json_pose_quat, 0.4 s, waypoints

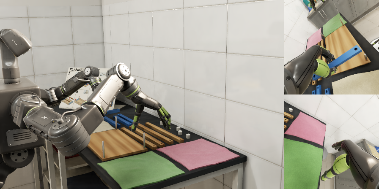R 409 -409 193, 0 0 -100, 94 -34 0, 96, tips 15 -12 123, 21 106 124, 4 106 125, -13 107 122, -28 104 102. L 438 131 119, -1 -2 -100, -11 99 -2, 16, tips 16 -30 124, 24 -61 125, 6 -61 124, -10 -43 56, -22 -42 51. Base. Camera -142 -1356 549, 47 86 -21, 87 -49 -3
{"right": {"position": [0.409, -0.409, 0.193], "rotation": [0.000, -0.819, -0.574, 0.001], "gripper": 0.096, "thumb": [0.015, -0.012, 0.123], "index": [0.021, 0.106, 0.124], "middle": [0.004, 0.106, 0.125], "ring": [-0.013, 0.107, 0.122], "little": [-0.028, 0.104, 0.102]}, "left": {"position": [0.438, 0.131, 0.119], "rotation": [0.004, 0.057, -0.998, 0.012], "gripper": 0.016, "thumb": [0.016, -0.030, 0.124], "index": [0.024, -0.061, 0.125], "middle": [0.006, -0.061, 0.124], "ring": [-0.010, -0.043, 0.056], "little": [-0.022, -0.042, 0.051]}, "base": [0.000, 0.000, 0.000]}

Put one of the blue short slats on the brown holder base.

{"left": {"position": [0.420, 0.131, 0.109], "rotation": [0.004, -0.010, -1.000, 0.014], "gripper": 0.001, "thumb": [0.019, -0.054, 0.115], "index": [0.022, -0.048, 0.121], "middle": [0.006, -0.050, 0.120], "little": [-0.022, -0.042, 0.050]}}
